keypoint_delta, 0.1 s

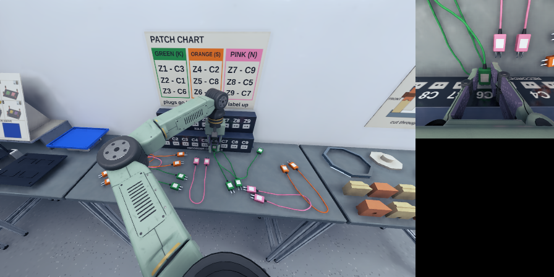R 32 457 504, 0 100 -1, -100 0 9, 24. Base. Camera 1360, 0 62 78, 100 0 0

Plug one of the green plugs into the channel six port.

R501500510476500506524500502 B500500500
